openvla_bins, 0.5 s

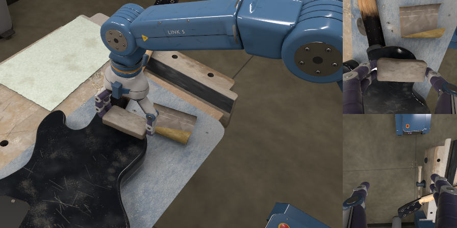R 243 -392 1093, -9 67 74, -56 58 -59, 126, tips 0 -75 146, 12 74 147, -12 74 147. L -98 10 826, -9 67 74, 89 39 -24, 96, tips 0 60 146, 12 -53 147, -12 -54 147. Camera 739, 9 -67 -74

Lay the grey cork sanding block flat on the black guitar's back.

128 128 128 128 128 128 255 128 128 128 128 128 128 128 128 128 103 155 133 128 134 135 165 128 128 128 128 128 128 128 128 128
